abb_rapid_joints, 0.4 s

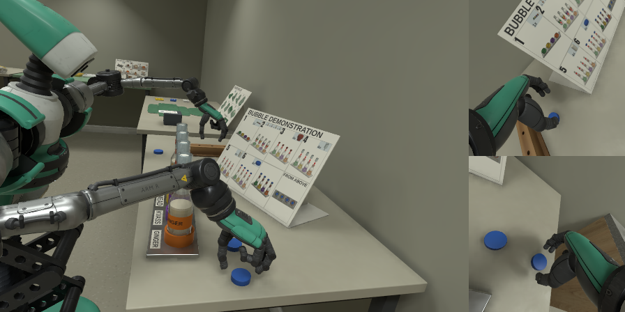R joints 102 79 -85 113 62 -65 51, 570 -342 838, 0 0 -100, 99 -17 0, 55, tips 15 12 124, 24 82 125, 6 82 125, -10 40 66, -21 39 59. L joints 136 69 -111 97 93 -60 14, 611 326 929, 0 -1 -100, -97 24 0, 56, tips 15 -11 124, 24 -82 125, 6 -82 125, -10 -40 66, -21 -39 60. Torso joints 130. Base. Camera 385 -835 1231, 26 92 -30, 96 -24 12
T_ROB_R: MoveAbsJ [102.3,78.6,-85.3,113.3,61.9,-65.2,50.5], vmax, fine, tool0;
T_ROB_R: g_MoveTo 55.3;
T_ROB_R: Set_thumb [14.7,11.6,124.1];
T_ROB_R: Set_index [23.6,82.1,125.3];
T_ROB_R: Set_middle [6.0,81.8,124.7];
T_ROB_R: Set_ring [-9.7,40.3,66.3];
T_ROB_R: Set_little [-21.0,39.2,59.4];
T_ROB_L: MoveAbsJ [135.9,69.2,-110.8,96.6,92.8,-59.6,14.0], vmax, fine, tool0;
T_ROB_L: g_MoveTo 55.9;
T_ROB_L: Set_thumb [15.1,-11.2,124.4];
T_ROB_L: Set_index [24.0,-81.7,124.8];
T_ROB_L: Set_middle [6.2,-82.4,125.1];
T_ROB_L: Set_ring [-10.0,-39.8,66.2];
T_ROB_L: Set_little [-21.2,-38.7,60.0];
Set_torso [129.5];
Set_base [0.0,0.0,0.0];

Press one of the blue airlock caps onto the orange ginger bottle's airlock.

T_ROB_R: g_MoveTo 55.6;
T_ROB_R: Set_thumb [14.8,11.4,124.1];
T_ROB_R: Set_index [23.3,81.7,125.3];
T_ROB_R: Set_middle [6.0,81.9,124.7];
T_ROB_R: Set_ring [-9.8,39.8,65.9];
T_ROB_R: Set_little [-21.2,39.3,58.8];
T_ROB_L: MoveAbsJ [127.2,71.8,-112.2,91.8,90.2,-50.8,10.3], vmax, fine, tool0;
T_ROB_L: Set_thumb [15.5,-11.2,124.3];
T_ROB_L: Set_index [24.0,-81.9,124.8];
T_ROB_L: Set_middle [6.2,-82.5,125.0];
T_ROB_L: Set_ring [-10.0,-39.9,66.3];
T_ROB_L: Set_little [-20.9,-38.6,60.0];
